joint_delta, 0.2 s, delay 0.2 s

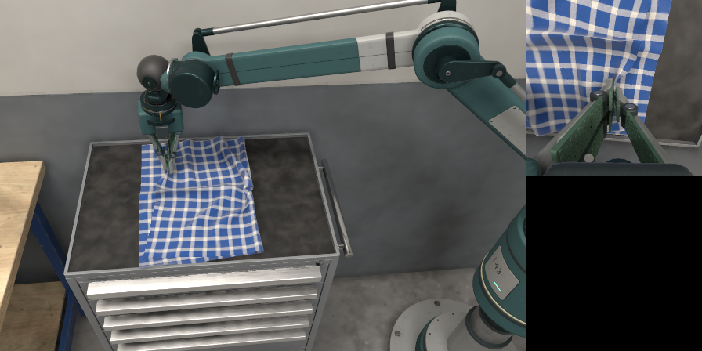R joints 16 55 107 1 89 -112, 1100 -310 45, 2 1 -100, 99 10 2, 2. Torso joints 180. Camera 963 621 1014, -10 -66 -74, -99 11 4

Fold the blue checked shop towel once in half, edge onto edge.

R497539464499498518498
